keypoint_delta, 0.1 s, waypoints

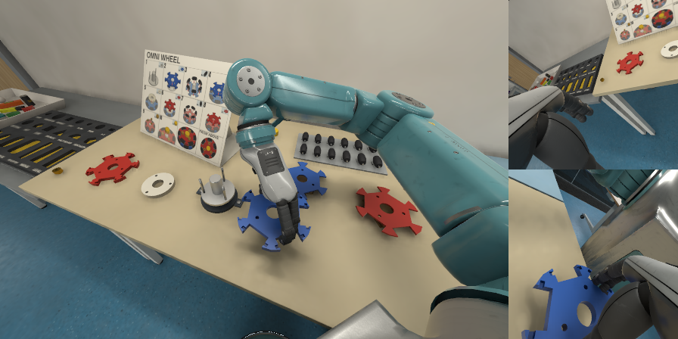R 39 290 181, 0 100 -2, 36 -2 -93, 94, tips 15 -8 124, 24 101 125, 6 101 125. L -482 115 -61, 0 100 0, 38 0 -92, 96, tips 15 12 123, 21 -106 124, 4 -106 125. Base. Head -23 44. Camera 383, 0 70 72, 100 0 0

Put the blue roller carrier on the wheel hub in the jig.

R441479544515499488485499509t500522503i499487502m500490501 L500500500 B500500500 E501500
